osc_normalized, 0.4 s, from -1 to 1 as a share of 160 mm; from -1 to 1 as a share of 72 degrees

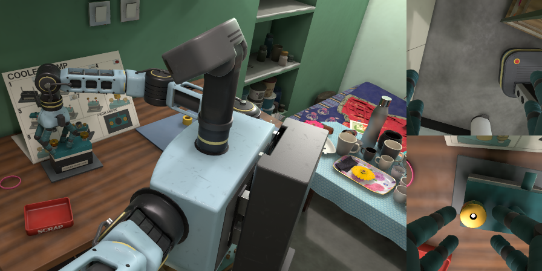R 590 -107 113, 0 -1 -100, -28 -96 1, 36, tips 18 -26 131, 19 26 131, -19 26 132, -19 -26 132. L 337 472 221, 0 0 -100, 0 -100 0, 112, tips 19 66 131, 19 -66 131, -19 -66 131, -19 66 131. Base. Camera -160 576 811, 32 -78 -55, -89 -44 11

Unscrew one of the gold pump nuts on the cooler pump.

[0.055, 0.062, -0.005, 0.002, -0.004, -0.572, 0.35, 0.000, 0.000, 0.000, 0.000, 0.000, 0.000, 0.000, 0.000, 0.000, 0.000, 0.000, 0.000, 0.000, 0.000, 0.000, 0.000, 0.000, 0.000, -1.00, 0.000, 0.000, 0.000, 0.000, 0.000, 0.000, 0.000, 0.000, 0.000, 0.000, 0.000, 0.000, 0.000, 0.000, 0.000]
